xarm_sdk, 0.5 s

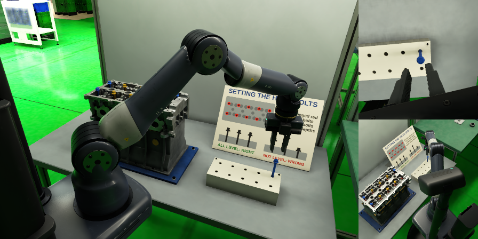R 558 -332 190, 0 1 -100, 42 -91 -1, 27. Base. Camera -267 -494 718, 71 51 -48, 58 -81 1
arm.set_servo_cartesian([557.6, -332.4, 190.5, -179.7, 0.0, 24.5])
arm.set_gripper_position(208)
base.move(0.0, 0.0, 0.0)

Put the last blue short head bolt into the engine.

arm.set_servo_cartesian([558.4, -337.9, 178.3, -180.1, -0.1, 24.5])
base.move(0.2, 0.2, 0.0)
